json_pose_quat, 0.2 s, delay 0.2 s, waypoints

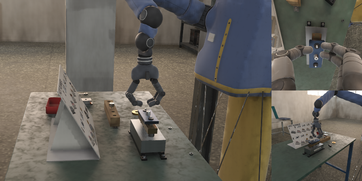R 619 187 156, -7 1 -100, -98 19 7, 21, tips 0 -22 159, 15 21 160, -15 21 160. Base. Camera 1184 1356 604, -39 -88 -29, -92 39 5
{"arm": {"position": [0.619, 0.187, 0.156], "rotation": [0.022, 0.634, -0.773, -0.028], "gripper": 0.021, "thumb": [0.000, -0.022, 0.159], "index": [0.015, 0.021, 0.160], "middle": [-0.015, 0.021, 0.160]}, "base": [0.000, 0.000, 0.000]}

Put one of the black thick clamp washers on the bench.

{"arm": {"position": [0.619, 0.187, 0.148], "rotation": [0.020, 0.635, -0.772, -0.026], "thumb": [0.000, -0.022, 0.158]}}
